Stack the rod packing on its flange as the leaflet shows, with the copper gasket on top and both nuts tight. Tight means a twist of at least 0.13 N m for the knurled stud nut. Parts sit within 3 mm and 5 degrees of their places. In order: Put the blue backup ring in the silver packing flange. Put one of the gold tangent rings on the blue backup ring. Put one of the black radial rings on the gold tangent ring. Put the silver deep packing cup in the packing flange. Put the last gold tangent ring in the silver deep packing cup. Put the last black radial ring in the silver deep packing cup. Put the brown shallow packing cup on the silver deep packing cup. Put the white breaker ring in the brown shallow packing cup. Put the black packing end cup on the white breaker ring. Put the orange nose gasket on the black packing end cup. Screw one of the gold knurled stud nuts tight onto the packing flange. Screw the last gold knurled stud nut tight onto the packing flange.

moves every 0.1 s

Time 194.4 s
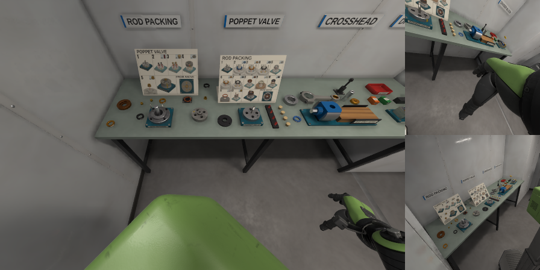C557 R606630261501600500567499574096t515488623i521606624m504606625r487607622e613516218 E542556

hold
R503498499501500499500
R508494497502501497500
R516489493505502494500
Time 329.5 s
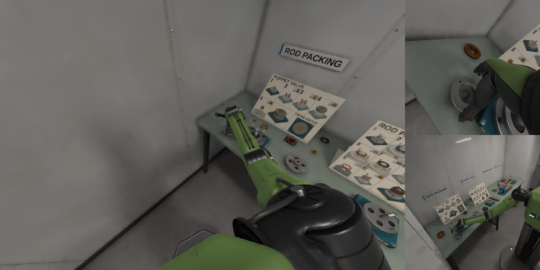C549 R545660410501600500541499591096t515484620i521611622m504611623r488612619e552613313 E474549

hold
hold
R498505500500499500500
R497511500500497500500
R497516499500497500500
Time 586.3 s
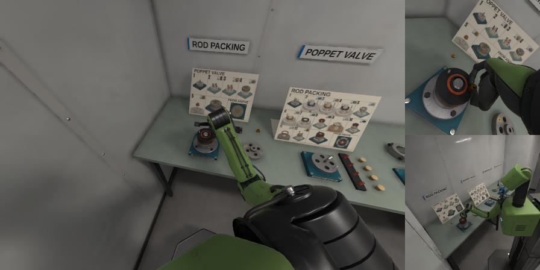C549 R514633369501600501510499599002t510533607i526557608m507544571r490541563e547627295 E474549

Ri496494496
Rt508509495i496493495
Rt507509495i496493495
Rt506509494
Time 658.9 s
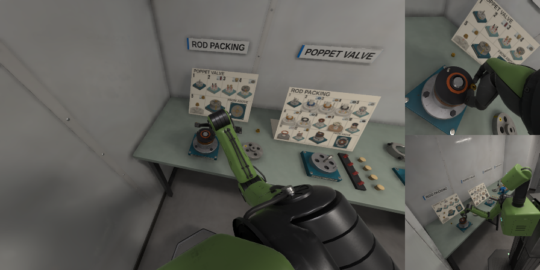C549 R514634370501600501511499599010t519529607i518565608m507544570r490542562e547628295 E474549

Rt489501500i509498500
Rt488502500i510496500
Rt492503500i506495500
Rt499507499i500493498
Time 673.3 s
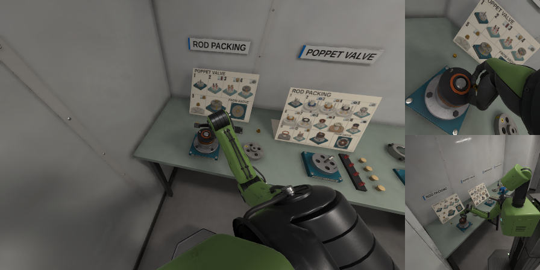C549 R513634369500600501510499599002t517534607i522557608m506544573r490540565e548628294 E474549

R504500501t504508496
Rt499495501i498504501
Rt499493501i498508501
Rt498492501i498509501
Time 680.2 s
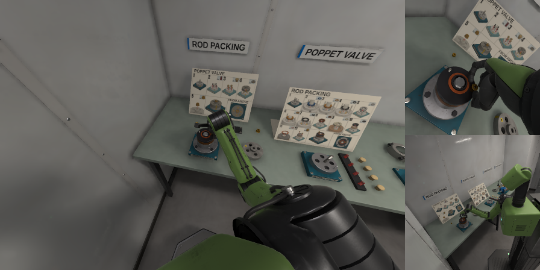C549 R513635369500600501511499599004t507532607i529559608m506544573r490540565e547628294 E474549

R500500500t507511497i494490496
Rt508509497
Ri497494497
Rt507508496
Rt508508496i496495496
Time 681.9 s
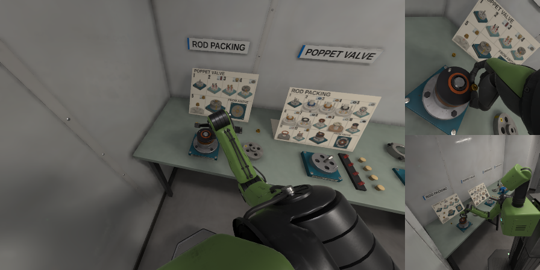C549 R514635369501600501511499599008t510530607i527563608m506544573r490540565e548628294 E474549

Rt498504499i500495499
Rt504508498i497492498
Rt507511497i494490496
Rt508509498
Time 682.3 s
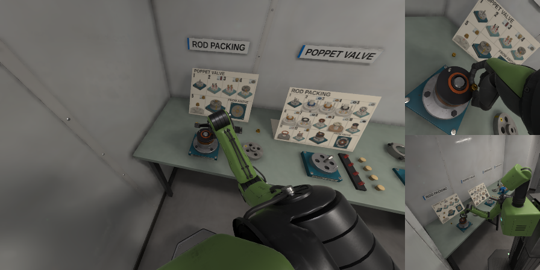C549 R514635369501600501511499599001t507534606i527555607m506544573r490540565e548628294 E474549

hold
hold
Rt507508497
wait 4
Rt507508496
Rt505509496
Rt502505497i499498498
Rt499500499i502503500
Rt498498499i503505500
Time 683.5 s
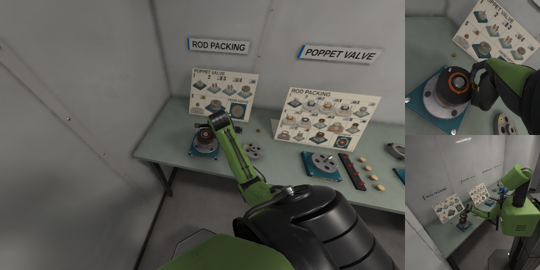C549 R514635369501600501511499599001t509534607i527556607m506544573r490540565e548628294 E474549

Rt501497499i501506501
Rt505497500i496506501
Rt509498500i492504501
Rt509498500i492503500
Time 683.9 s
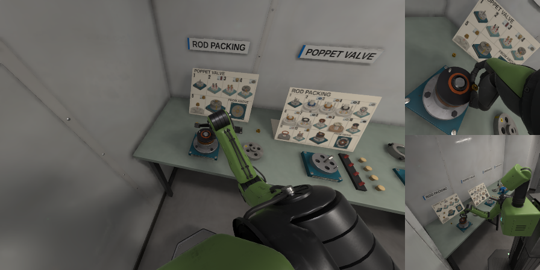C549 R514635369501600501511499599009t512530607i524564608m506544573r490540565e548628294 E474549

Rt499500500i501500500
Rt501499500i498501500m500500501r500500501
Rt501499500i497501500
Rt504498499
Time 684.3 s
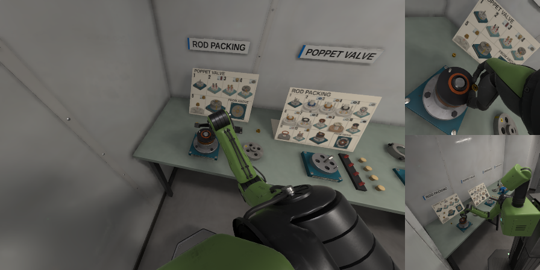C549 R514635370501600501511499599011t516529607i520565608m506544574r490540566e548628294 E474549

Rt502498499i498502499
R499500499500496498500t500498500
R499500499501492495500
R498499500502489494500i499501500
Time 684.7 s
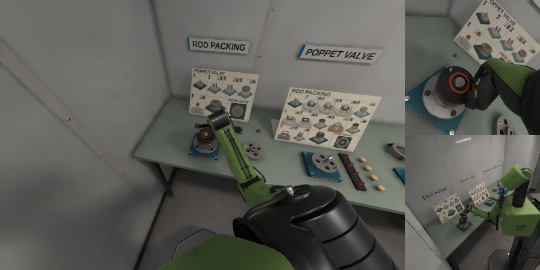C549 R514635369504600501505498600014t517526606i518567608m506544574r490540566e547628294 E474549

R498499500502489494500
R499499500502489493500
R499500500502489493500
R499499500502492495500
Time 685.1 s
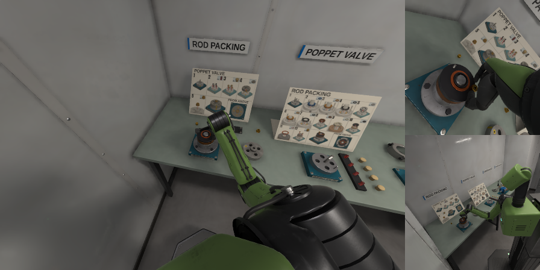C549 R514634370513599506489496599015t517526606i517568608m506544574r490540566e547628293 E474549

R499500500
hold
hold
Rt500503500i500498500
Rt501505500i501495500
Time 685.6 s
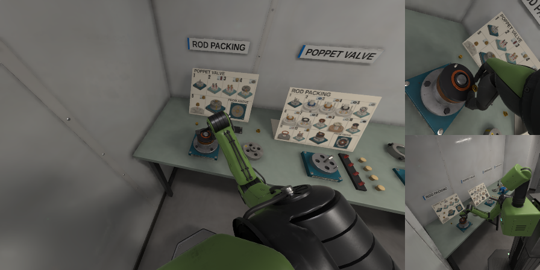C549 R513634370514599507486495599014t517527606i517568608m506544574r490540566e547629293 E474549

hold
Rt500503500i500495500
Rt499497500i500495500
Rt500497500i501495500
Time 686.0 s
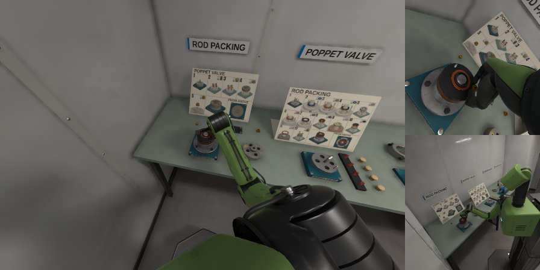C549 R513634370514599507486495599008t517529607i518562608m506544574r490540566e547629293 E474549

Ri501495500
Ri500495500
Ri500495500
Rt500503499i500498498
Rt501509497i502493495m500500498r500500498
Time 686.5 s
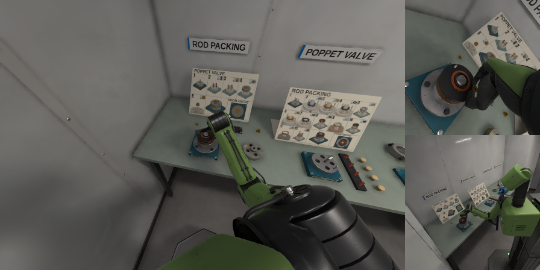C549 R513634370514599507486495599008t518528607i518557609m506544574r490540566e547628293 E474549

R500500499t501515494i503487491m500500497r500500497
Rt502518491i504483488m500500497
Rm500500497r500500497
Rt502518490i505479486m500500497r500500497
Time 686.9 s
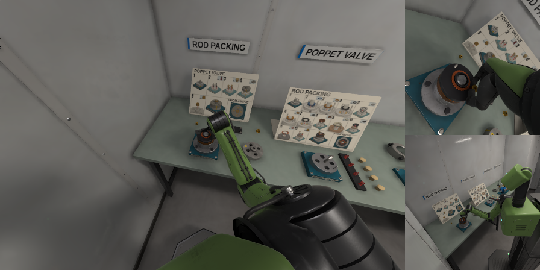C549 R513634370514599507486495599005t517531607i518559609m506544570r490540563e547629293 E474549

Rm500500497
Rm500500497r500501497
hold
Rt502518489m500500497r500501497
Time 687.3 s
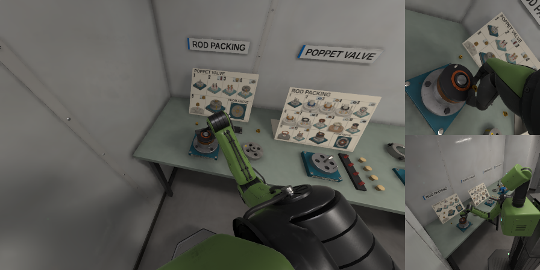C549 R513634370514599507486495599005t517531608i518558610m506544567r490541559e547629293 E474549

hold
R501501500500502502500m500500497r500501498
R502501498499508505500
R502500497498512507500
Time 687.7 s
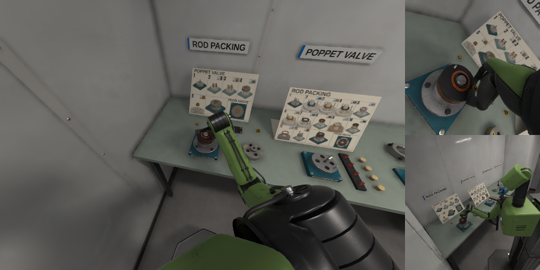C549 R513634369511599506490495599005t517531608i518559610m506544563r490542556e548629293 E474549

R502500497497514508500m500501499r500501499
R502500496497514508500
R502500496497514507500
R502500496496514507500
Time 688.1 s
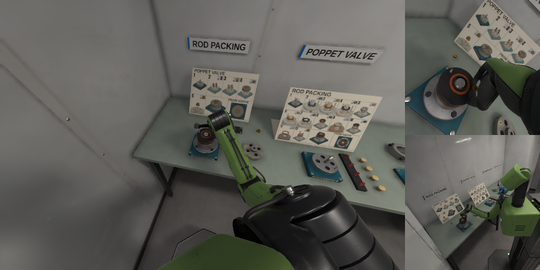C549 R513634369501600501509499600005t515531608i518559610m506545562r490543555e547628294 E474549

R502500496496514507500
R502501496496515507500
R502501496496515507500
R502501496496512505500
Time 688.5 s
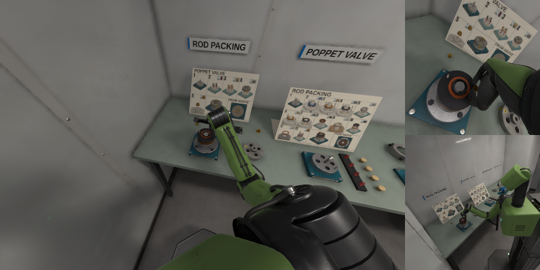C549 R513634369491600498528505596005t516532607i518559610m506545562r490543555e547627295 E474549

hold
hold
R501499498500500500500
hold
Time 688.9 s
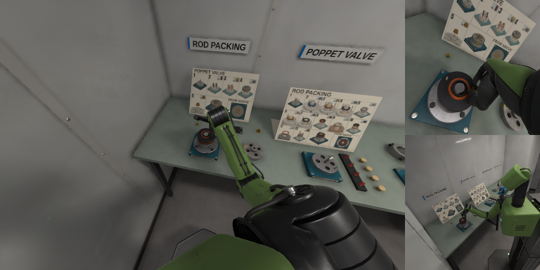C549 R513634369488599497533507594004t516532607i518558609m506545562r490543555e546626296 E474549

hold
R501499498
R501499499500500500500
hold
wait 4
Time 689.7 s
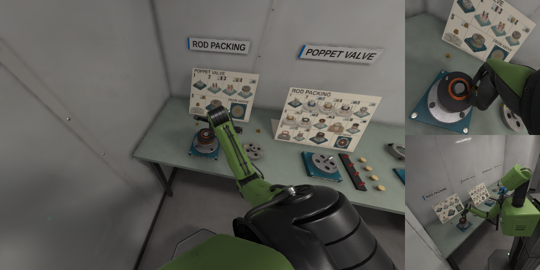C549 R513634370489599497532507594004t516532607i518558610m506545562r490543555e546627297 E474549

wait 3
R501500497t503511494i503487492
R502501496499500500500t500502499i500498499
R501501496500495497500t499498500i498501500
R500501498501488493500t498496500i496504500
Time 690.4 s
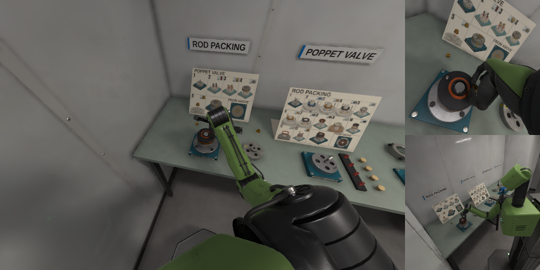C549 R513634369490599497530506595004t517532607i520558610m506545562r490543555e547627296 E474549

R501502498503483491500t499495502i498504500
R501502499503482491500t500493501i499509499m500500502r500499502
R499501501504483491500t501496500i499510499m500499506r500499505
R497500503504483491500t501499499i499506499m500498507r500499505
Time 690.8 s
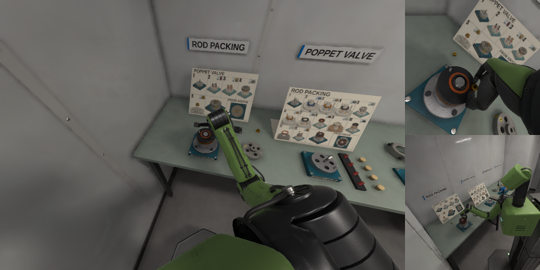C549 R513635369503600500507500600016t516525608i517567609m506544565r490542558e546628295 E474549

R498500502504483491500t501501499i500501499m500499507r500499505
R499500501504485491500i500498499m500500506r500499505
R500500501503490494500r500499504
Ri500499500r500499503
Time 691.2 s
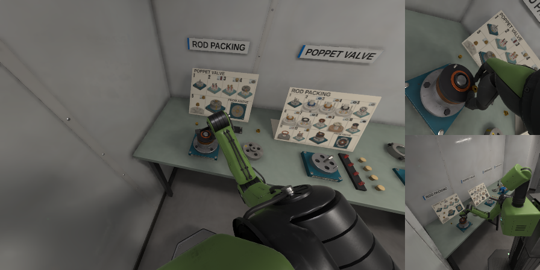C549 R513635370514599507486495599015t517526607i517568608m506543573r490541564e547628293 E474549

hold
hold
R500499498t500504499i500496500m500500501
R500498497t500505499i500495500
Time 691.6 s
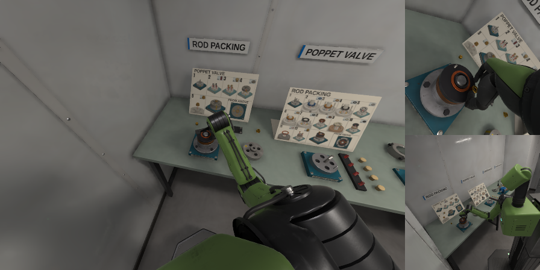C549 R513635370514599507486495599013t517527607i517567608m506543574r490540566e547629293 E474549

R500499497t500504500i500495500
Rt500501500i501495500
R500500500t500497500i501495500
Ri501495500
